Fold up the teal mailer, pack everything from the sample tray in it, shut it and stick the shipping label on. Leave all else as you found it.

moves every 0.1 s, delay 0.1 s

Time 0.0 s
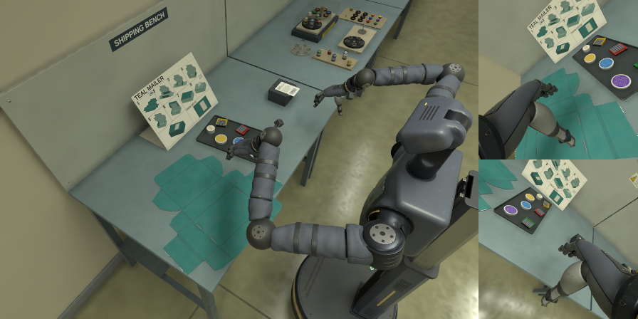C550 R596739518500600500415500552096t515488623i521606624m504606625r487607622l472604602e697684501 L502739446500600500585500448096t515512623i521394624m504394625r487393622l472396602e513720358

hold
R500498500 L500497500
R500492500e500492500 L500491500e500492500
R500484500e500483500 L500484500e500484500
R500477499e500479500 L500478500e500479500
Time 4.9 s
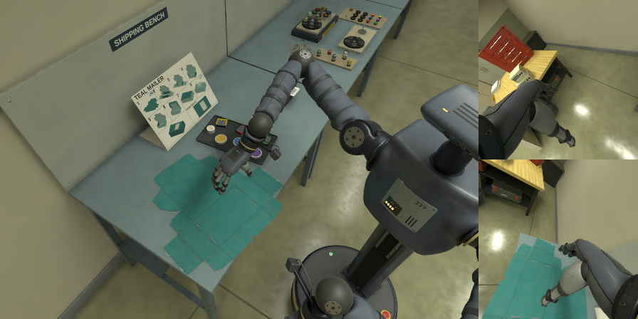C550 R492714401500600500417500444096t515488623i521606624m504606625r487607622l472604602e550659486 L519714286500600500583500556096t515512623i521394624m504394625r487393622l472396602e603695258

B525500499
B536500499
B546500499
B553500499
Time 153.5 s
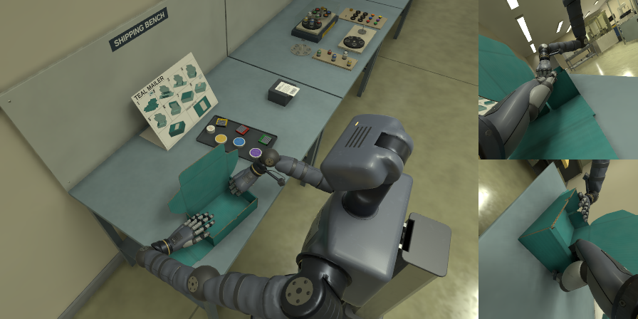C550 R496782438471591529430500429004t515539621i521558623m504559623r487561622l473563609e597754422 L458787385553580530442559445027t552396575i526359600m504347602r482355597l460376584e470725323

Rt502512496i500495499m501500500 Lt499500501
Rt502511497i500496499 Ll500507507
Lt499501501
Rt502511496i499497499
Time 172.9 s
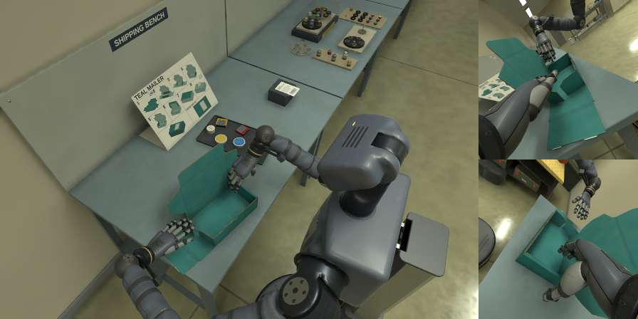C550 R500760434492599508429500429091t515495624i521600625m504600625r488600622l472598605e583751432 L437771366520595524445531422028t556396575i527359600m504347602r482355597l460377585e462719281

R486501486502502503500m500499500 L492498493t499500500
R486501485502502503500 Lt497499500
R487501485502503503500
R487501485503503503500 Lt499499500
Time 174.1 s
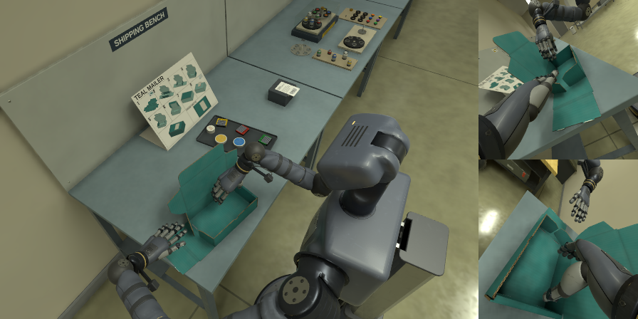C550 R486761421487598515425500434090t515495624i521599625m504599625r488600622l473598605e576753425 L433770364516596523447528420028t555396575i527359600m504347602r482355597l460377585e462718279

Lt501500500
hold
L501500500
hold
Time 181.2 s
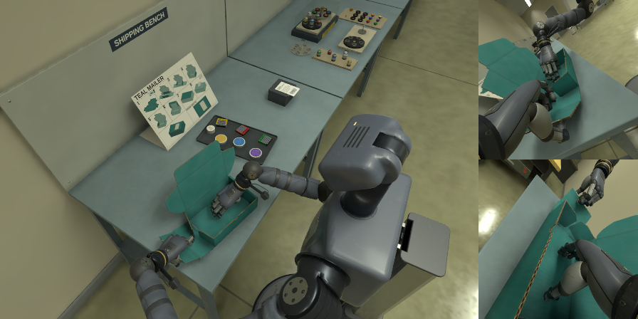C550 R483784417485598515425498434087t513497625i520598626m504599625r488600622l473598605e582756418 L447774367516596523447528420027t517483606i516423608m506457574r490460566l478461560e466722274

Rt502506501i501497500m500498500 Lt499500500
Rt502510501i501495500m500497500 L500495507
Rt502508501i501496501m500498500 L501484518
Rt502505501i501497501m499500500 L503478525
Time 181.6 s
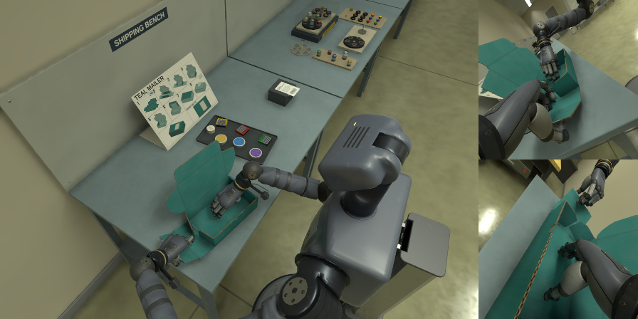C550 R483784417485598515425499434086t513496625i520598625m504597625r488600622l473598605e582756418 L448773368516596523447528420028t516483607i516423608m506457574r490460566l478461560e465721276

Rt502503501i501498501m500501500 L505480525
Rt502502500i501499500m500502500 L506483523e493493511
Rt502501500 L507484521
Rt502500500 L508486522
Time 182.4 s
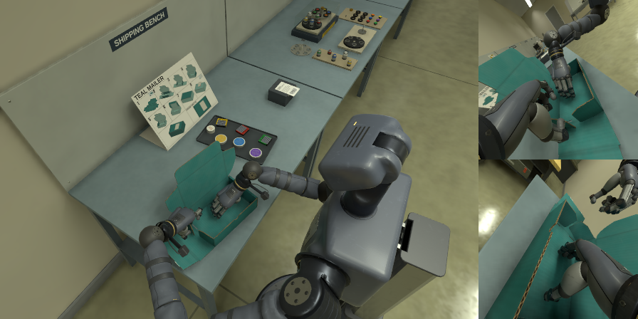C550 R483784417485598515425499434087t513496624i520599625m504598625r488600622l473598605e582756418 L456759388516596523447528420026t516482606i516423608m506457574r490460566l478461560e461719288

L520499531
Rm500501500 L524505533e500503523
L525511530
L518511522
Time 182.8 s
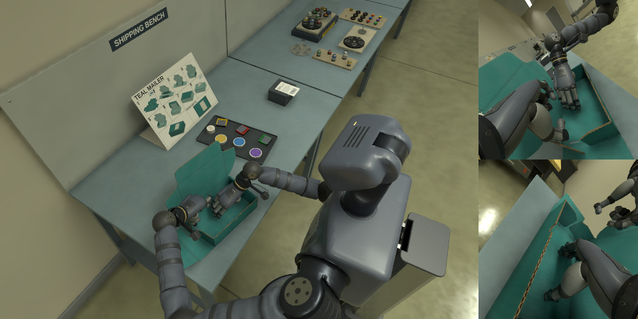C550 R483784417485598515425499434088t513496624i520599625m504599625r488600622l473598605e582756418 L465759400516596523447528420027t516483607i516423608m506457574r490460566l478461560e462720297

Rt502499500 L508506510
L491498493500500500500
L473489474
L461488461
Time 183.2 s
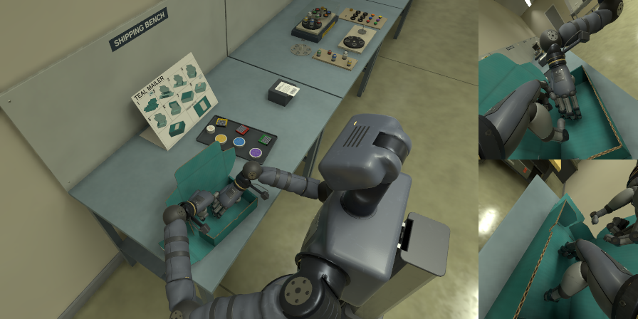C550 R483784417485598515425499434088t513496624i520599625m504599625r488600622l473598605e582756418 L466760401516596523447528420027t516483607i516423608m506457574r490460566l478461560e461720295

L458495456
L462498462501501500500e498492476
L471493472503501500500e498492482
L473489475506501500500e501495483
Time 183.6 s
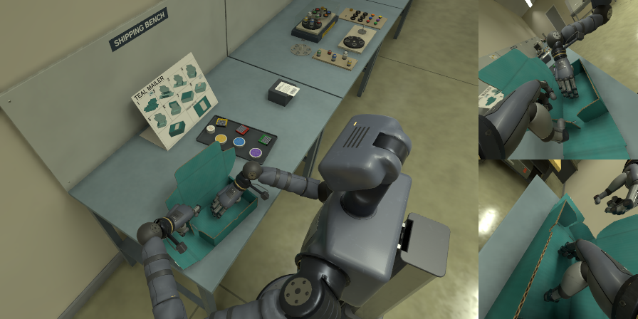C550 R483784417485598515425498434088t512496624i520598625m504599625r488600622l473598605e582756418 L450756384516596525446529421027t516483607i516423608m506457574r490460566l478461560e460716284

L468490470512502501500e504499481
L463499466516503502500
L461512465516504502500
L466519471514503502500
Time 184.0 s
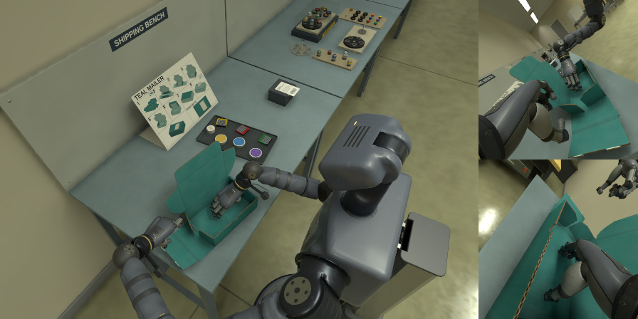C550 R483784417485598515425499434088t513496624i520598625m504599625r488600622l473598605e582756418 L435754370515589542443543430027t516483607i516423608m506457574r490460566l478461560e463718277

L474518480509502501500
L483512488504501500500
L492506496502501500500
L498502501
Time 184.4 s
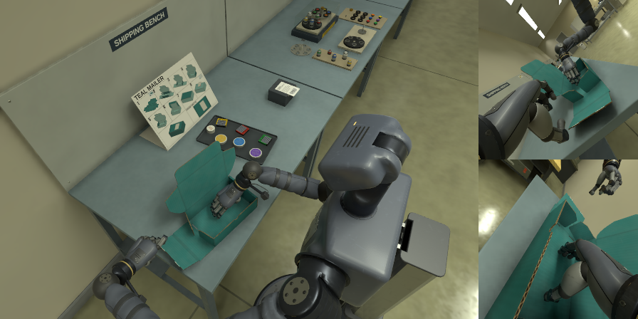C550 R483784417485598515425499434088t513496624i520598625m504599625r488600622l473598605e582756418 L426759362515583553441551437027t516483607i516423608m506457574r490460566l478461560e463720280

hold
hold
Li500499502m500500501
Lt502504508i500493510m499499512r500501505
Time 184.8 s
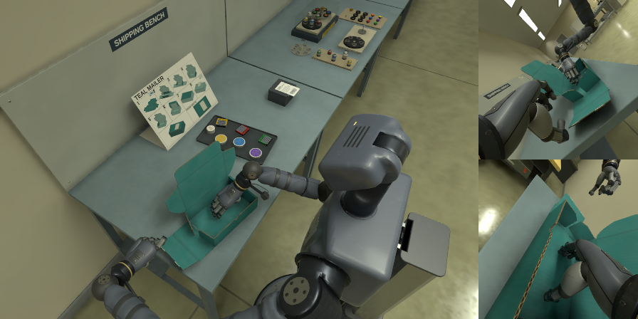C550 R483784417485598515425499434088t513496624i520598625m504599625r488600622l473598605e582756418 L426759363515583553440551438028t516483607i516423608m506457575r490460566l478461560e463720280

Lt503514515i501482516m498488532r499499524l501503513
Lt499523515i503478513m498458546r497474549l499491538
Lt498522508i505484506m499446536r497440548l494458546
Lt498514501m500457515r499442527l491438527
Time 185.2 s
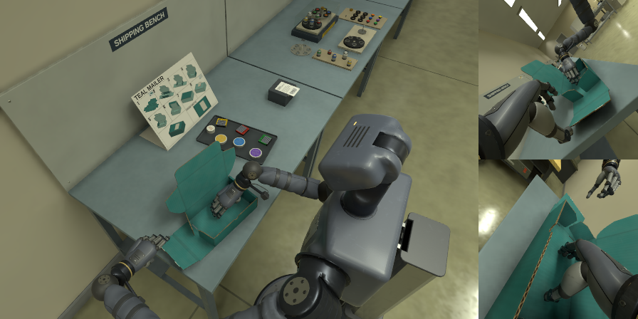C550 R483784417485598515425499434088t513496624i520598625m504599625r488600622l473598605e582756418 L426759363515583553440551438081t516505624i519398625m504419624r487434618l477450601e463720280

Lt499507498i502496499m500475501r500467506l495451504
Lt499503499m500488499r500485498l499476494
Lm500494500r500491498l501492496
Ll500496498
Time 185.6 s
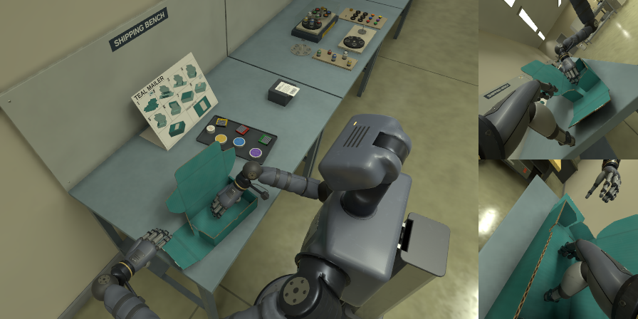C550 R483784417485598515425499434088t513496624i520598625m504599625r488600622l473598605e582756418 L426759363515583553440551438096t515512623i521395624m504394625r487395622l472399604e463720280

hold
Ll500499500
Ll500499499
Ll500498499
hold
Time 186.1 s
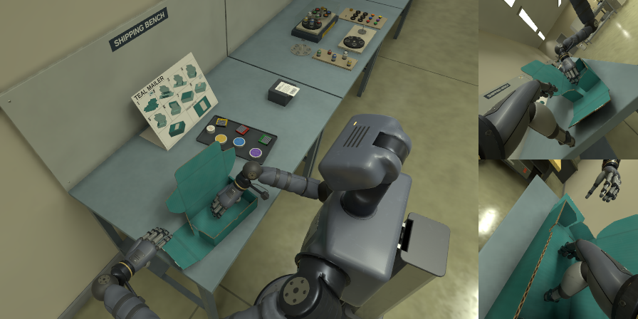C550 R483784417485598515425499434088t513496624i520598625m504599625r488600622l473598605e582756418 L426759363515583553440551438096t515512623i521394624m504394625r488393621l472398603e463720280

hold
hold
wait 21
Li499500500m500507500r500502501
Li497500500m500530495r500522501l501508504
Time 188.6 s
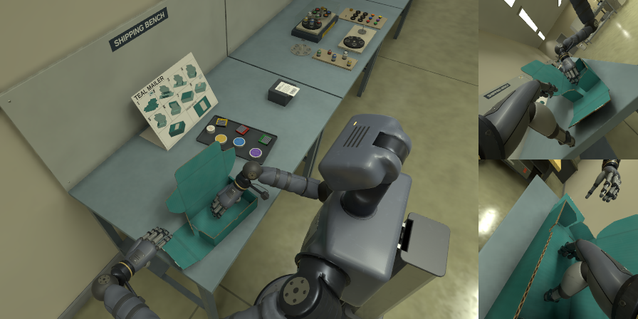C550 R483784417485598515425499434088t513496624i520598625m504599625r488600622l473598605e582756418 L426759363515583553440551438096t515512623i521394624m504395625r488393622l472395602e463720280

Li495500500m501553475r501554486l504537506
Lm502550459r502559460l507561486
Li497500500m502528458r502538447l506553457
Lm501509475r501512462l504525457
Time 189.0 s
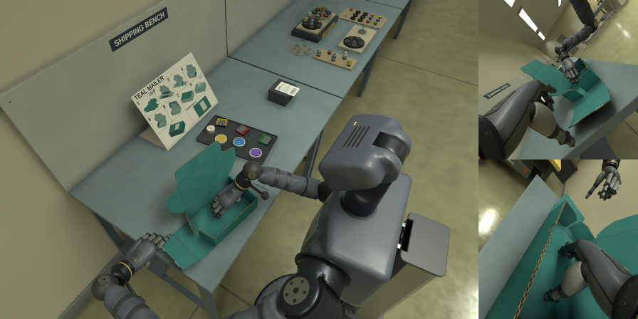C550 R483784417485598515425499434088t513496624i520598625m504599625r488600622l473598605e582756418 L426759363515583553441551438072t515512623i516395624m506455585r489459583l479459587e463720280

Lr501501484l500503474
Lm500501497r500500495l500499494
L499501502499499500500t500491501i500504501l500499496
L501501504499496498500t500490502i500510502m500500499
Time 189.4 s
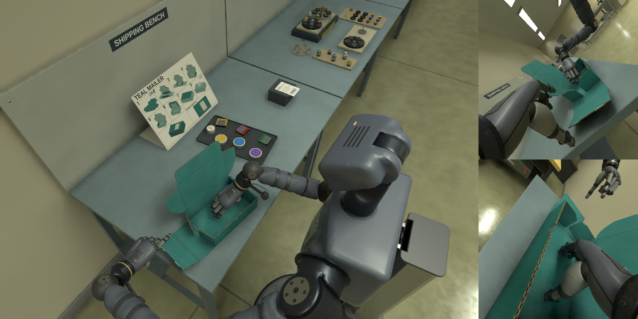C550 R483784417485598515425499434088t513496624i520598625m504599625r488600622l473598605e582756418 L426759363515584553441550437068t515510623i515395624m506457575r490460566l479462562e463720280

L503502507498492496500t500492501i500510501
L505501511497488495500t500494500i500507500
L506501513497485494500i500505500e507503483
L507501513497484493500t500496500i500506497
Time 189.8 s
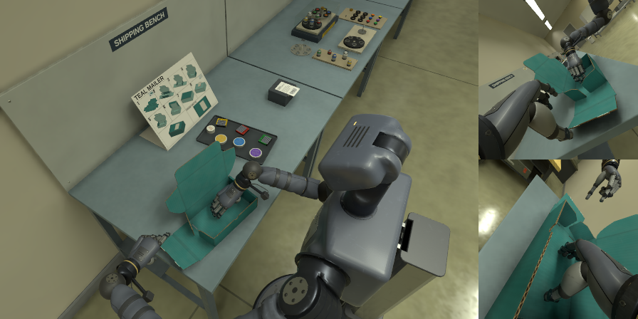C550 R483784417485598515425499434088t512496624i520598625m504599625r488600622l473598605e582756418 L428759367512585552456551426052t515499624i515407625m506457574r490460566l478461560e466721274

L507501513497484493500t500496498i500506495
L507501514497485493500t500495495i500506492
L507501514497485493500t500495493i500504493
L507501514497484493500t500496494i500504493
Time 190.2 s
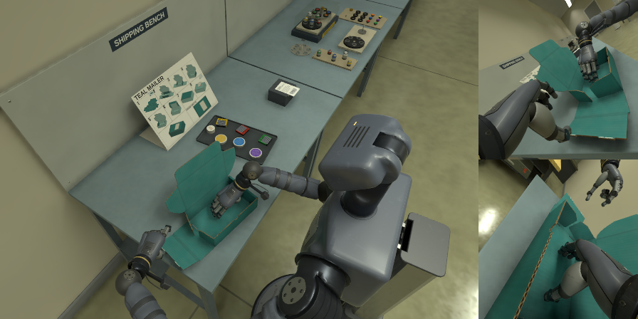C550 R483784417485598515425499434088t513496624i520598625m504599625r488600622l473598605e582756418 L432759372509586550480551416042t515493620i515416617m506457574r490460566l478461560e469722269

L507501513497484493500t500495491i500504492
L507501513497484493500t500494491i500504492
L507501514497484493500t500495492i501505495e495489493
L506501514497484493500t501495495i501505498
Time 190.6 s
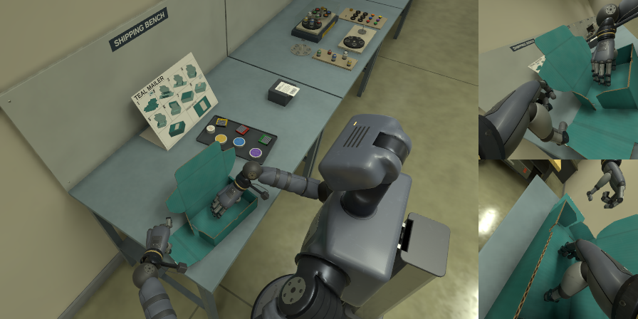C550 R483784417485598515425499434088t512496624i520598625m504599625r488600622l473598605e582756418 L435760378506588547507547412032t515486609i516422607m506457574r490460566l478461560e468719265

L506501513497485493500t501496497i501505500
L507501513497485493500t501495499i501505501e492487501
L508501513497486493500t500495500i500505501e498499504
L508502513497486493500t500496500i500505500e505514507
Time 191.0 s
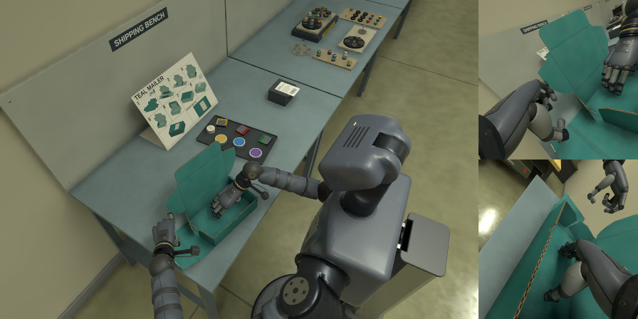C550 R483784417485598515425499434088t513496624i520598625m504599625r488600622l473598605e582756418 L439760383505589545531541414022t516480607i517428608m506457574r490460566l478461560e466715266

L506504513497484493500t500497500i500505500e510524510
L504506512497483494500i501505500
L504509511496484493500t501498500i501505500
L503512509496484493500t501496500i501505500
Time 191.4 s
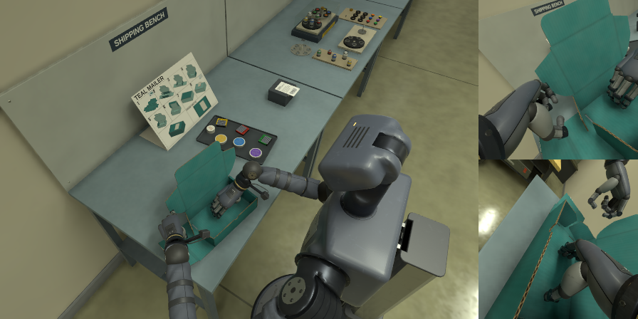C550 R483784417485598515425499434088t512496624i520598625m504599625r488600622l473598605e582756418 L442762387504591541554532423016t517477607i518435608m506457574r490460566l478461560e471726271

L503514507497484494500t501496500i501505500
L502515505498488495500t500496500i500505500
L501515503498494497500t500496500i500505500
L501516502t500496500i500505500
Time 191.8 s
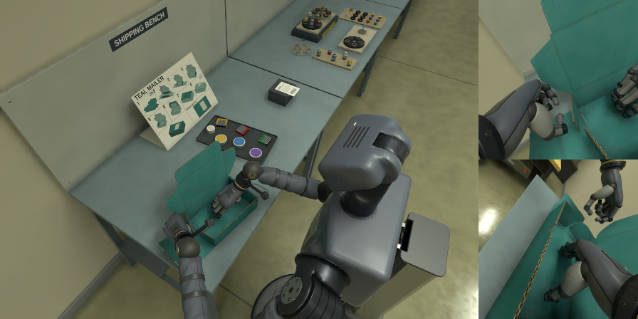C550 R483784417485598515425499434088t513496624i520598625m504599625r488600622l473598605e582756418 L444768389504592539569525432008t517472607i518441608m506457574r490460566l478461560e476734276

L501516503500499500500t500496500i500506500
L501516503t500496500i501506500
L501515502t500496499i501505499
L501515502t500496500
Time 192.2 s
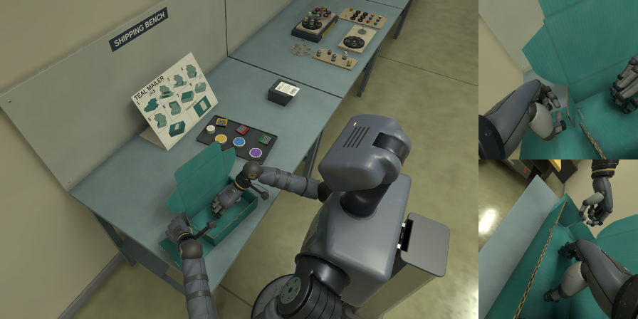C550 R483784417485598515425499434088t512496624i520598625m504599625r488600622l473598605e582756418 L445774390504592539570525433000t517466607i519447608m506457574r490460566l478461560e479737277

L501516503t500496500
L501515502t500496500i500501500
L502513503t500496500
L512509508500496499500t500495500
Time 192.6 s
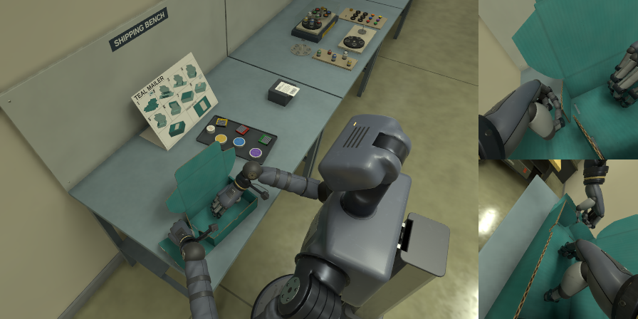C550 R483784417485598515425499434088t513496624i520598625m504599625r488600622l473598605e582756418 L446780390504592539570525433000t517462607i519448608m506457574r490460566l478461560e481740278

L524503515502491499500t500495500
L525500521504491502500t501498498i501503498m500500499l501500499
L519501524506494506500t501496497i501505497m500500497r500500498l501500498
L511502526508496508500t502488492i502513492r500500497l501500497
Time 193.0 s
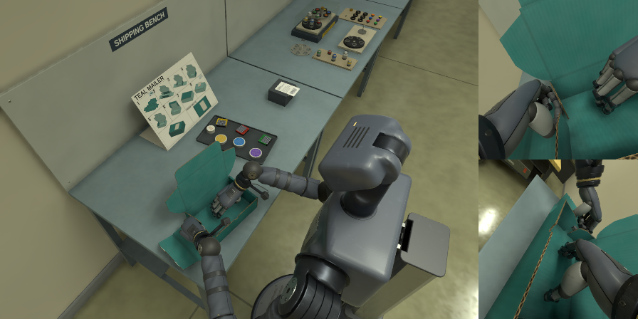C550 R483784417485598515425499434088t512496624i520598625m504599625r488600622l473598605e582756418 L455781398496590544576531443000t517460606i520449608m506457573r490460565l479461559e494750285

L505502526509496509500t503481486i503518486m500500497r500500497e529515522
L500502525508496509500t504479485i504519485m500500497r500500497l501500497
L497502524506497507500m500500497r500500497
L496502516504498504500i504518485m500500497l500500498
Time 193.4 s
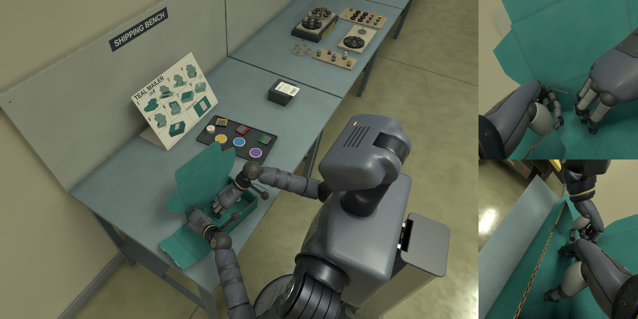C550 R483784417485598515425499434088t512496624i520598625m504599625r488600622l473598605e582756418 L456781409483583554574547451000t517459606i520450607m506457569r490460561l479461556e506755294

Lt503484490i503514490m500500497r500499497l500500498
L499501491496501497500t503486491i503512491m500500497l500499498
L501500477492504492500t503484489i503514489m500500497
L501494468493503493500t504482487i504516487m500499498r500499499l500499499
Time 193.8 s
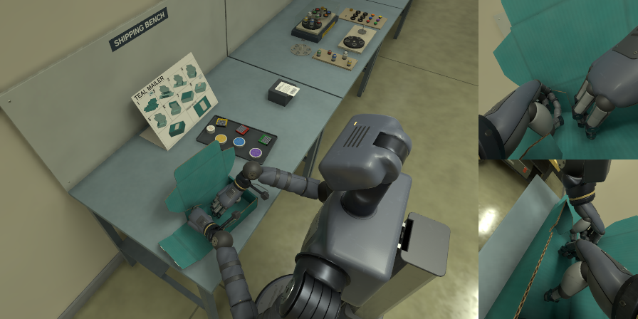C550 R483784418485598515425499434088t512496624i520599625m504599625r488600622l473598605e581756418 L456781405487585551575542448000t517459606i519450608m506456565r490459558l479460553e502754291

L499487466497502496500t504481487l500499499
L497481472t504482487r500499499
L493476480r500499499l500499499e485488478
L492474485499500500500e483487483
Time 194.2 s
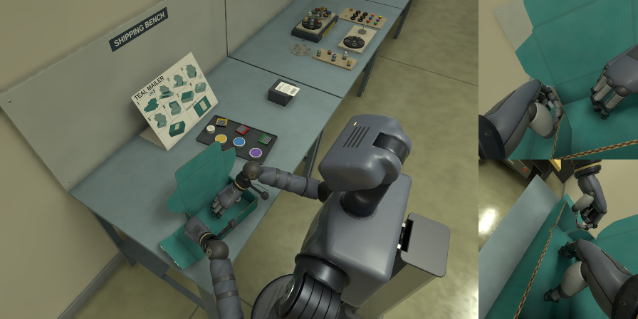C550 R483784417485598515425499434088t512496624i519598625m504599625r488600622l473598605e582756418 L456773393491587549575539446000t517459606i519450608m506456564r490458557l478459552e496749278

L491475485
L491479486
L490484488
L488485487500507503500
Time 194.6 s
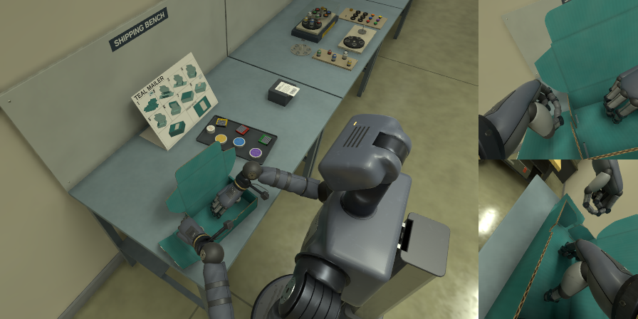C550 R483784417485598515425499434088t512496624i519598625m504599625r488600622l473598605e582756418 L452763386490587549575538446000t517459606i519450608m506456564r490458557l478458552e491744272

L484482484501516507500
L482482481501523509500t504482488i504515488m500499499r499499499
L481486480501526510500t503487491i503511491m500499497r499499498l500499498e457432465
L482491483501520508500t502491494i502507494r500499498e465438476
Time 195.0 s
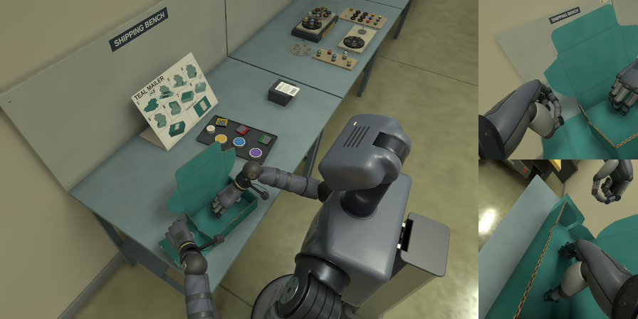C550 R483784417485598515425499434088t512496624i519598625m504599625r488600622l473598605e582756418 L446755379495585552549548427000t517459606i519450607m506455563r490457556l478458551e475723258

L486497488501512504500t501495496i501504497m500499497r500499498l500499498
L491502492501509503500t501500498i501500499m500499497r500499498l500499498
L492502494501509503500t501500499i501499500m500500501r500500501l501501501
L491502494501509503500m500502505r500501503l501502503
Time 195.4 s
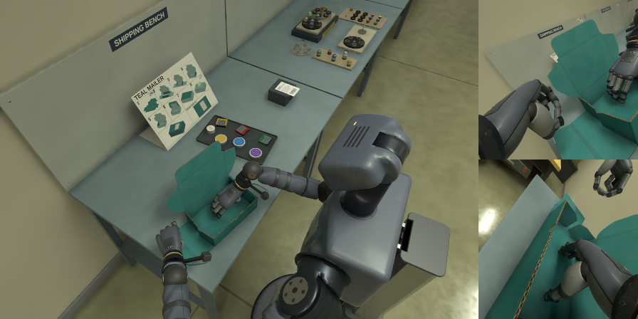C550 R483784417485598515425499434088t512496624i519598625m504599625r488600622l473598605e582756418 L441754374498584554533552421000t517460605i520449607m506454560r490456554l478457549e467706255

L490502494500508503500m500502506r500502504l501502504
L489503492500508504500m500501505r500501504l501501503
L487506491500512505500t501492495i501507495m500500503r500501503l501501503
L486509489500515506500t503485490i503514490r500500501l500500501e485470521
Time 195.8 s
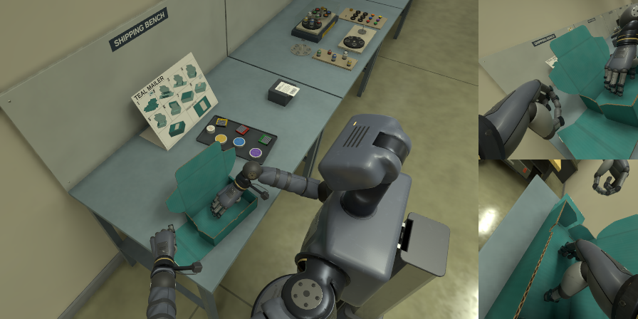C550 R483784417485598515425499434088t512496624i519599625m504599625r488600622l473598605e582756418 L437755371500583556518555418000t517459605i522449607m506456567r490458559l479460554e458687261

L485510488500516506500t502488492i501511492m500500497r500499497l500499498e490484518
L483513486500519508500t501493496i498505496m500500497r500499497e492494518
L478514484501524510500t502498499i501502499m500500497l500499498e492505522
L477516481501527510500t502502501i501499501m500500497r500499498l500499498e493517524
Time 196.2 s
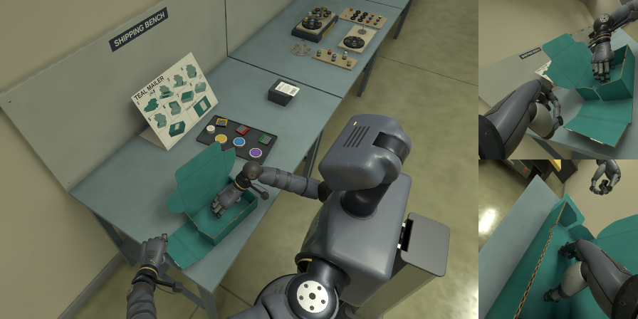C550 R483784417485598515425499434088t512496624i519599625m504599625r488600622l473598605e582756418 L429760364505583556486556419000t516459604i519449606m506456564r490458557l478459552e454684269

L477516481500527510500i501499500m500499500r500500499l501500500e494521528
L477515482501525511500i500499500m500500502r500501502l501501502e494520535
L478514484501523510500t500497498i500502498m500501504r500501503l501501503
L482512487501517507500t502489493i502510493m500501503r500501503l500501502
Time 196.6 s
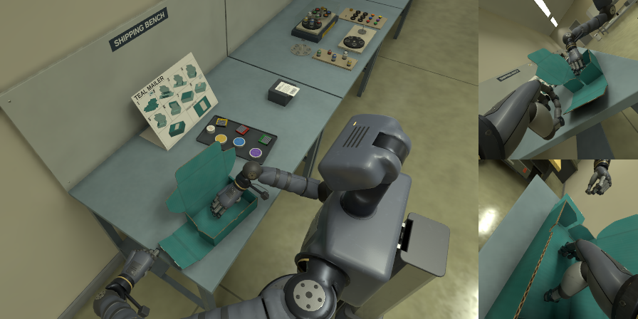C550 R483784417485598515425499434088t512496624i519598625m504599625r488600622l473598605e582756418 L420766355513583554448552432000t517460605i520448607m506456565r490458558l479459553e452693284

L486509491501509504500t503482487i504516487m500500501r499500500
L490506494500504502500t503487492i504512492m500500497r500499497l500499498
Lt502492495i502507496r500499497l500499498
Lt501497498i502502499m500500497l500499498
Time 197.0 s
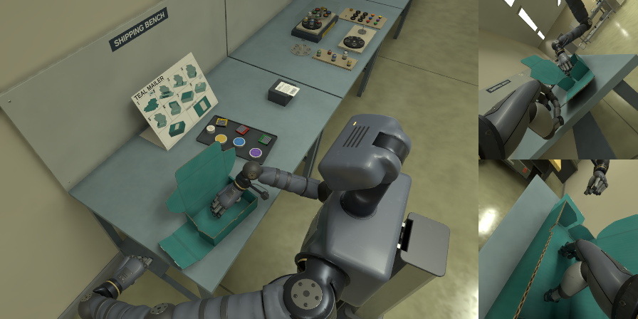C550 R483784417485598515425499434088t512496624i519598625m504599625r488600622l473598605e582756418 L416768352515584553440550438000t517459604i519449606m506456564r490458557l478459552e453699292

Lt500502500i501498501m500499497r500499498l500499498
Lm500499499l500500499
Lt500503502i500497503m500499501
Lt500510511i498486514m500503513r500502504l501501501
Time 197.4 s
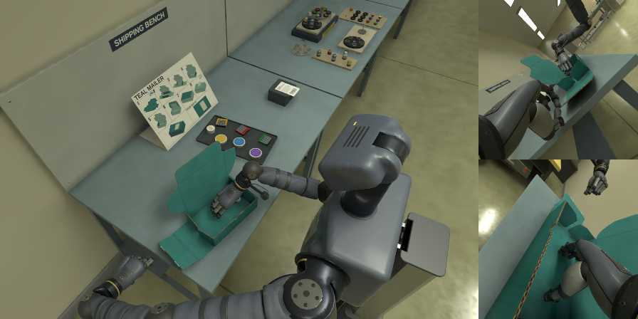C550 R483784417485598515425499434088t512496624i519598625m504599625r488600622l473598605e582756418 L416768352515584553440550437000t517461605i521447607m506455562r490457555l478458550e452699292

Lt500527519i498464520m498492542r500506527l504507514
Lt499544516i500453512m497464558r497481559l502499542
Lt499537507i502466502m498439545r496442560l496467555
Lt498524499m500454519r497438535l493432534
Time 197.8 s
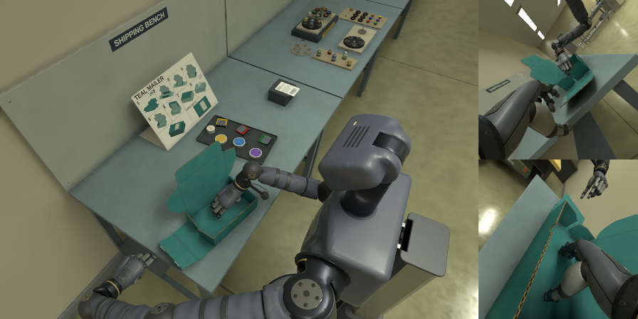C550 R483784417485598515425499434088t512496624i519598625m504599625r488600622l473598605e582756418 L416768352515584553440550437077t516503625i520399626m503423623r488439616l480457596e452699292

Lt499510497i501494498r500461507l494446510
Lm500488500r501485498l495469494
Lt500501500m500491500r500490498l499489496
Ll499494497
